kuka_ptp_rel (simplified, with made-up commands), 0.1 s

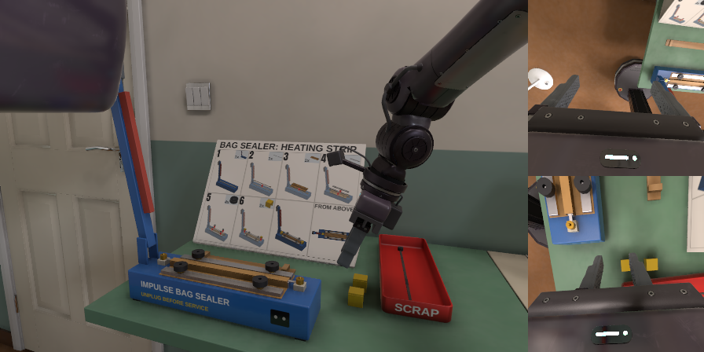R joints 72 71 -97 98 -57 10 27, 430 -299 102, 1 37 -93, 100 -2 0, 39. L joints 140 43 -132 96 -83 33 132, 494 288 402, 0 0 -100, 0 -100 0, 110. Torso joints 823. Base. Camera -130 -349 341, 92 33 -18, 34 -94 0

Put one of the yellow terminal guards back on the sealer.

R: PTP_REL {A1 -0.92, A2 -0.54, A3 -0.33, A4 -2.37, A5 1.44, A6 1.35, A7 -1.48}
R: GRIP(36.1)
L: PTP_REL {A1 0.03, A2 0.07, A3 0.00, A4 0.10, A5 0.01, A6 -0.04, A7 0.04}
